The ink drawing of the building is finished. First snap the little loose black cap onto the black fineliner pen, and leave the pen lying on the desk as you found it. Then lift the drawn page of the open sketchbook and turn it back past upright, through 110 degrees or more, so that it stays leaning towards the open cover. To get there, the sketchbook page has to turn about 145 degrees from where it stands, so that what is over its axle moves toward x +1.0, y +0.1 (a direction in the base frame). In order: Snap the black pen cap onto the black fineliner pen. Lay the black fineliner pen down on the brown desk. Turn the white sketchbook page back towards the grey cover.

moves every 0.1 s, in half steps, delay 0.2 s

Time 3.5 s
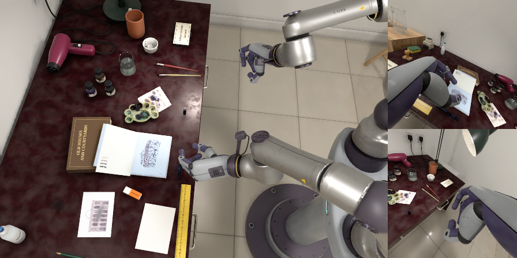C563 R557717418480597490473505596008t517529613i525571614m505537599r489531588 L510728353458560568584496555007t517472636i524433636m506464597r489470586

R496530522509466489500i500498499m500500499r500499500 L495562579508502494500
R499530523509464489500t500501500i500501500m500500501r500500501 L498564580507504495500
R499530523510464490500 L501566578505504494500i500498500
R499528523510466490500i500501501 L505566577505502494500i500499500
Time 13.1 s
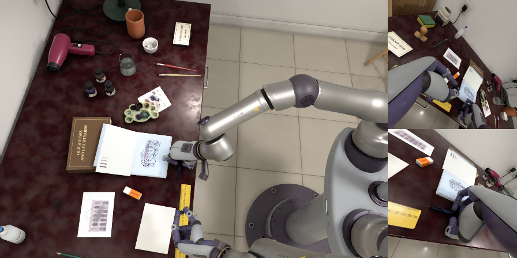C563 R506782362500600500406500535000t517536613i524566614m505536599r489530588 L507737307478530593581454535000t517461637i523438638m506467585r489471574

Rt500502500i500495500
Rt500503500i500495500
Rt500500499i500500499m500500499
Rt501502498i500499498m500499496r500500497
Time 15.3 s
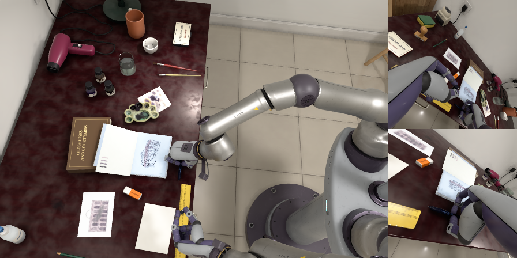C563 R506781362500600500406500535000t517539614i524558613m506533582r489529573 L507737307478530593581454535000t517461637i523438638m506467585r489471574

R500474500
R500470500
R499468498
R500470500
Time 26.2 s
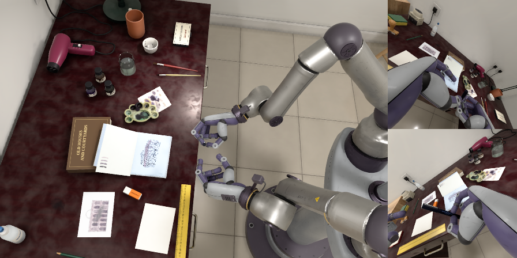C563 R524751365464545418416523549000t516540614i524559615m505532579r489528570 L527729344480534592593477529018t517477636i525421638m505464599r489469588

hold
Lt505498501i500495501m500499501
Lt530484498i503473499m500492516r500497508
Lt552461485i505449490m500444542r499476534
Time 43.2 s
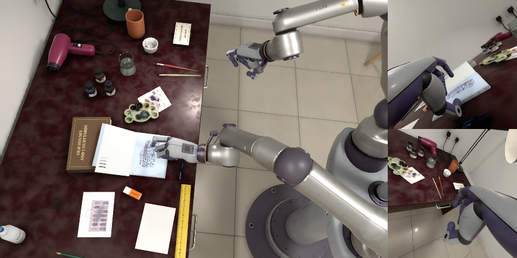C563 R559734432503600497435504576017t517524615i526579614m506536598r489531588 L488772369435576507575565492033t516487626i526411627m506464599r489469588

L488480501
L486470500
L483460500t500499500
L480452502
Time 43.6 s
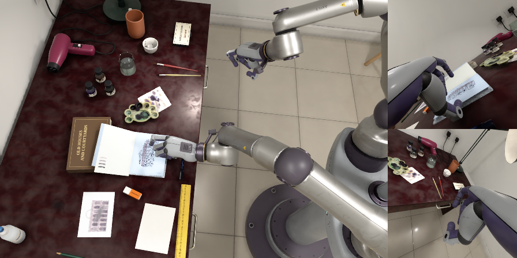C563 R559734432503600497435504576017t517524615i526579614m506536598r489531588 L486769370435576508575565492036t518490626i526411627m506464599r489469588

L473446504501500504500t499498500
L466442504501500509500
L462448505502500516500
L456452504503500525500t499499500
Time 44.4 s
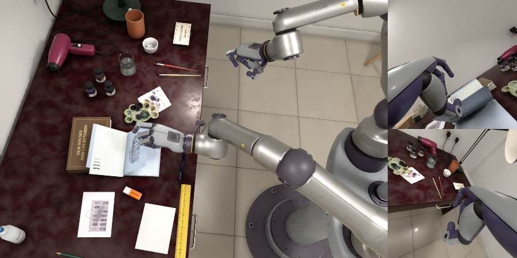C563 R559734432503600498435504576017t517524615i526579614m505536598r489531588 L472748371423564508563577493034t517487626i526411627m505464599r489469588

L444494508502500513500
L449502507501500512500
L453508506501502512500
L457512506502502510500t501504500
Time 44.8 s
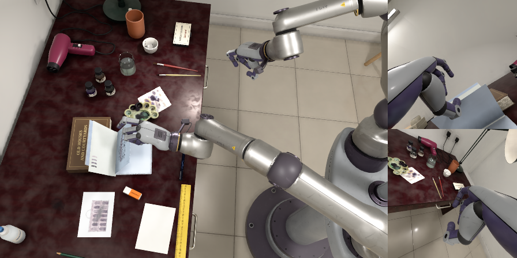C563 R559734432503600498435504576017t517524615i526579614m505536598r489531588 L459744372416553509553585495032t516485626i526411627m505464599r489469588

L474510501t501505501
L494504502501500504500
Lt500500501
Lt500499500
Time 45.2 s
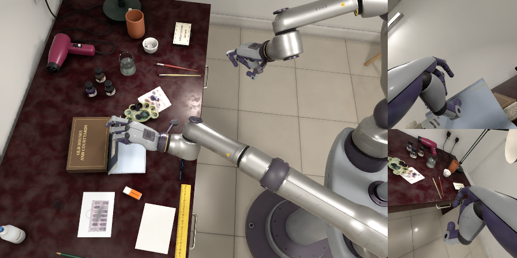C563 R558734432503600498435504576017t517524615i526579614m506536598r489531588 L451745373413548510548588495034t517488626i526411627m505464599r489469588

hold
Rt511506503i501508505m500503506r500500501
Rt538524503i503532514m500524530r500509519
Rt553545492i506562504m500580542r497549545
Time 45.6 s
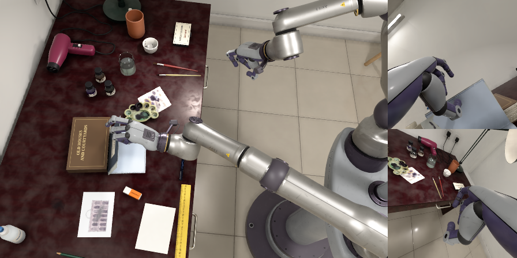C563 R559734432503600497435504576017t517524615i526579614m506536598r489531588 L451745373412547510547588495034t517487626i526411627m506464599r489469588

Rt545560476i507565488m500609519r492595538
Rt515563466i505545480m500599488r490615497
Rt491549470i502521484
Rt488525484m500520486
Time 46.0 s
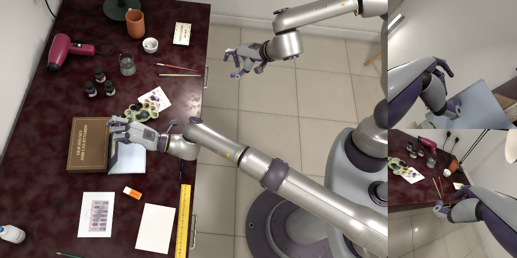C563 R559734432503600497435504576041t572565610i531638622m506609642r486577633 L451745373412547510546588495034t517487626i526411627m505464599r489469588

Rt492506498i499493508m500499500r499508493
Rt496486511i495461529m500465519r502483514
Rt487470516i492425534m500408514r507431526
Rt474456510i491414520m500392486r510395502
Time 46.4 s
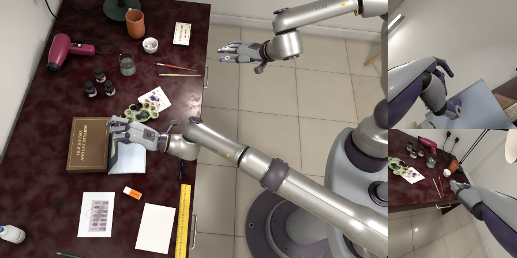C563 R559734432503600497435504576031t567611582i533656608m505662620r478658609 L451745373412547510546588495034t517487626i526411627m505464599r489469588

Rt464454496i494433502m500417462r508398462
Rt474467491m500462465
Rm500488482
Rt491495495m500496492r500496490
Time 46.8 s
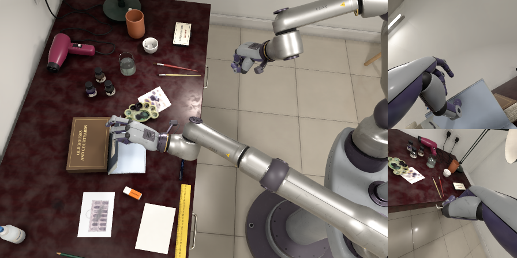C563 R559734432503600497435504576000t540569596i524566641m506549618r488552619 L451745373412547510547588495034t517487626i526411627m505464599r489469588

R496502498t498497498
R469514487509492506500t498498499i500499500 L499500498506506498500
R437530476518482512500t498499499i500499500 L498500497514514495500
R419538469520476515500 L495500493515518494500
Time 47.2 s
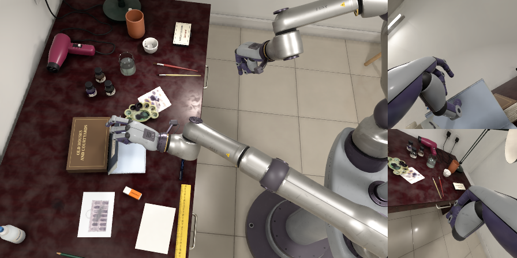C563 R558734432503600497435504576000t525550589i523553637m505537599r489531589 L451745373412547510546588495034t517487626i526411627m505464599r489469588

R418538467520476518500 L497502495515518494500
R416538464518474519500 L498502494517518496500
R415536462515474518500 L499500496517518496500
R414538461514472520500 L497500495517518493500
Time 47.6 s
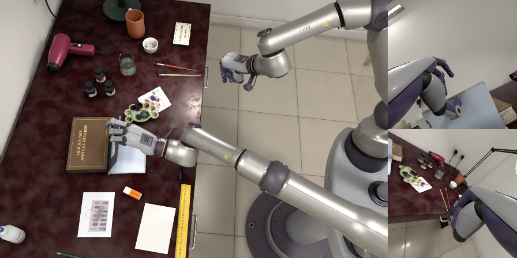C563 R543741427492599511425487564000t523549589i522552637m505536598r489531589 L450745373416548525549587499034t517487626i526411627m506464599r489469588

R415538460512472521500 L498502497517518493500
R417536458508472521500 L498502497517518496500
R413536456506470523500 L497502495517518496500
R414536458505470521500 L498502497517518496500
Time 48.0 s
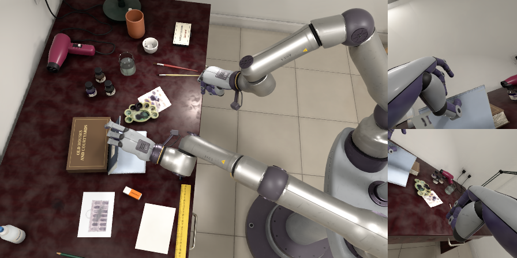C563 R524749419477596518416471546000t523549589i522552637m506536598r489531589 L450745373423548542553585502034t517487626i526411627m506464599r489469588

R416536457504470519500 L498502497515516494500
R417534456504470519500 L498502497509510496500
R420534456501470519500 L499500498504504499500
R423534457498472518500
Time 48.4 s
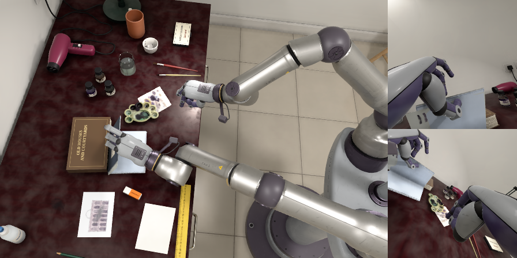C563 R505757409460591514413458526000t523549589i522552637m506536598r489531589 L450745373431545557557582505034t517487626i526411627m505464599r489469588

R427532459500472517500
R432530460500472517500
R437530463499472516500
R444530466498472514500
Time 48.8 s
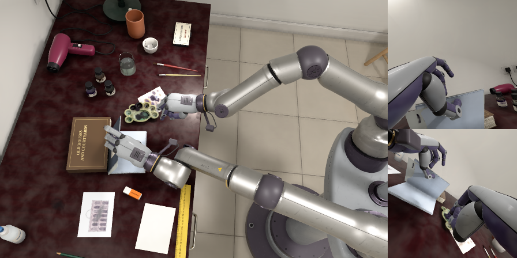C563 R487764400447585505415447507000t523549589i522552637m505536598r489531589 L450745373432544559557582506034t517487626i526411627m505464599r489469588

R451528469498474514500
R456526472498476514500
R464526477498476511500
R479516488499484506500
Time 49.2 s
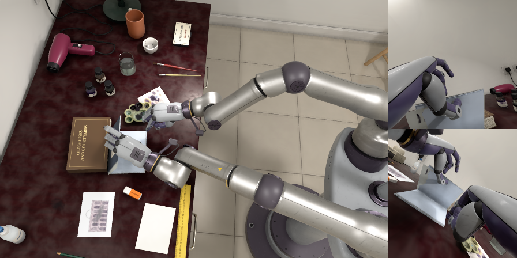C563 R475770391440580493421440491000t523549589i522552637m506536598r489531589 L450745373432544559557582506034t517487626i526411627m505464599r489469588

R494506495
hold
hold
hold
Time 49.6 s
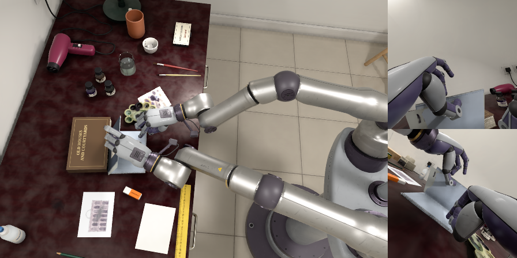C563 R470773388438577485425436482000t523549589i522552637m505536598r489531589 L450745373432544559557582506034t517487626i526411627m506464599r489469588

hold
R498508501
R500514500
R500514500
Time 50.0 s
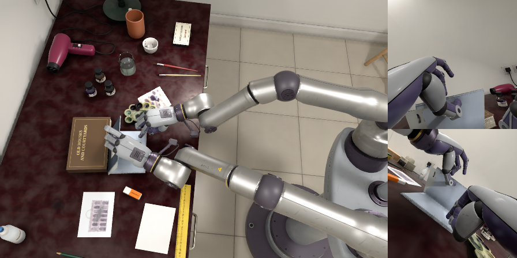C563 R470773388438577485425436482000t523549589i522552637m505536598r489531589 L450745373432544559557582506034t517487626i526411627m505464599r489469588

R500508500
R500506500
R500504500
R500504500
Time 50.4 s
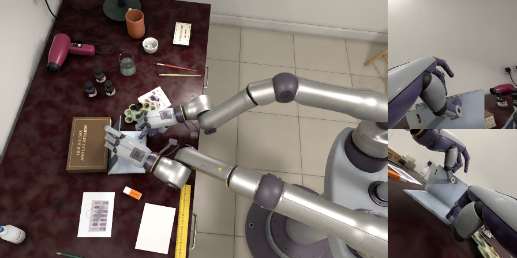C563 R470776388438577485425436482000t523549589i522552637m505536598r489531589 L450745373432544559557582506034t517487626i526411627m506464599r489469588

hold
Ri500499500
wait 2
R503504500
R507504500
R513504498i500498499
R517504496
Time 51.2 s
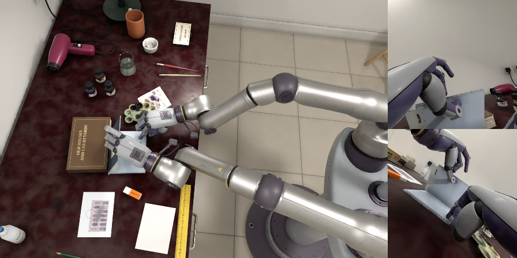C563 R470776388438577485425436482000t523549589i523553637m506536598r489531589 L450745373432544559557582506034t517487626i526411627m506464599r489469588

R518504495i500496499
R519504496i500499500
R519502496i500496499
R521502495i500494498
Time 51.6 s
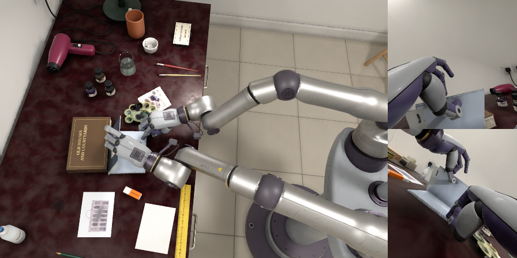C563 R473776387437577485425436482000t523549589i523554638m505536598r489531589 L450745373432544559557582506034t517487626i526411627m505464599r489469588

R519502496
R518500497
R518500497i500501500
R519500496i500502501
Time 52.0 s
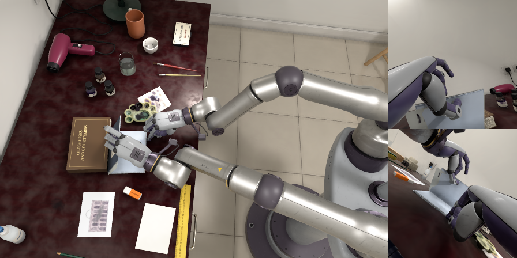C563 R477777387438577485425436482000t523549588i522550636m505536598r489531589 L450745373432544559557582506034t517487626i526411627m506464599r489469588

R519500496
R519500496
R518500497
R518500497
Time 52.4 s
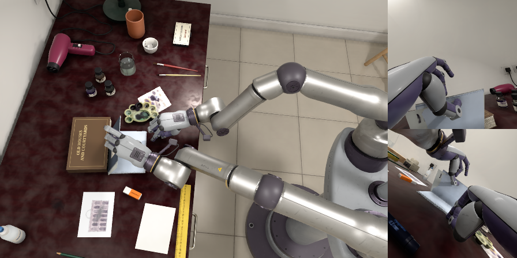C563 R482777386438577485425436482000t523549588i522552637m505536598r489531589 L450745373432544559557582506034t517487626i526411627m506464599r489469588

R519500496
R520500498
R518500497
R518500497
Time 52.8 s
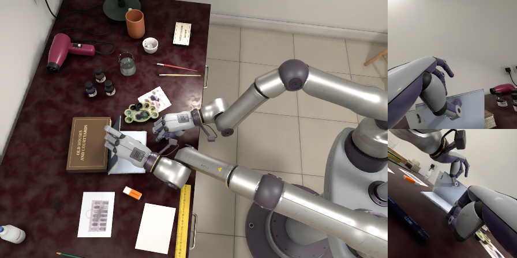C563 R486777385438577485425436482000t523549588i522552637m506536598r489531589 L450745373432544559557582506034t517487626i526411627m505464599r489469588

R519500496
R518500497
R515502497
R510500498
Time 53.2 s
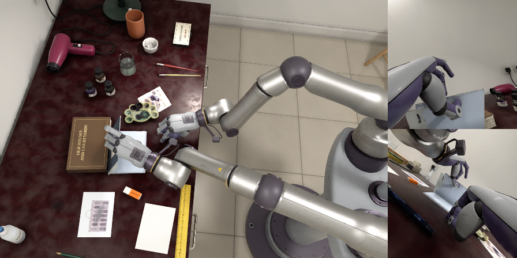C563 R490777385438577485425436482000t523549588i522552637m505536598r489531589 L450745373432544559557582506034t517487626i526411627m506464599r489469588

hold
hold
hold
R483488504
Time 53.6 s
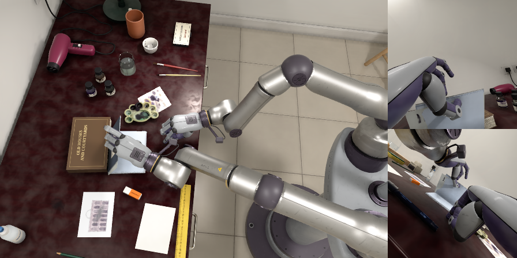C563 R492777384438577485425436482000t523549588i522552637m505536598r489531589 L450745373432544559557582506034t517487626i526411627m506464599r489469588

R461478508
R435476509
R416484510
R415496508
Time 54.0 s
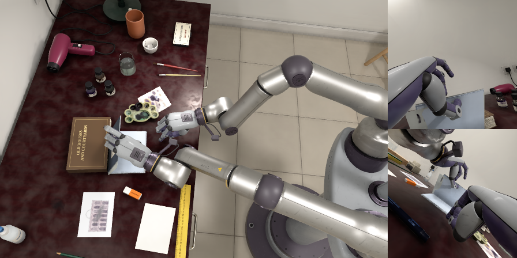C563 R486774385438577485425436482000t523549588i522552637m506536598r489531589 L450745373432544559557582506034t517487626i526411627m505464599r489469588

R424506507
R450516506
R473522504
R490522502500500503500
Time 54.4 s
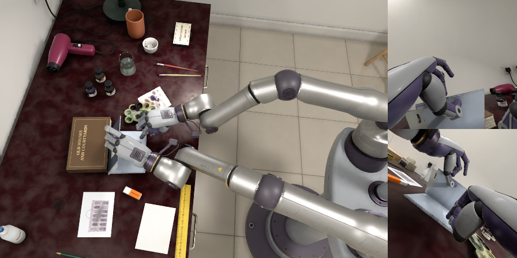C563 R469773387438577485425437482000t523549588i522552637m505536598r489531589 L450745373432544559557582506034t517487626i526411627m506464599r489469588

R497518502
R501510502
R504510499
R509510499
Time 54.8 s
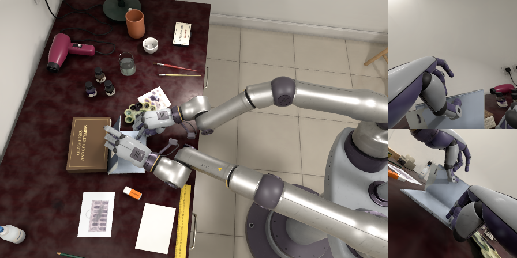C563 R467776387437576485426435482000t523549588i522552637m505536598r489531589 L450745373432544559557582506034t517487626i526411627m505464599r489469588

R510508498
R513508498i500497499
R514508495i500495498
R512508496
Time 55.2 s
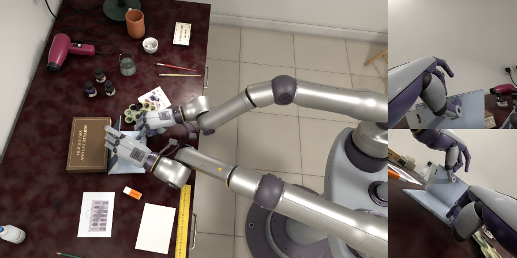C563 R469777387437576485426435482000t523549588i523555638m506536598r489531589 L450745373432544559557582506034t517487626i526411627m506464599r489469588

hold
R503506498i500497499
Ri500495499
hold
R500510497501500494500i499494498
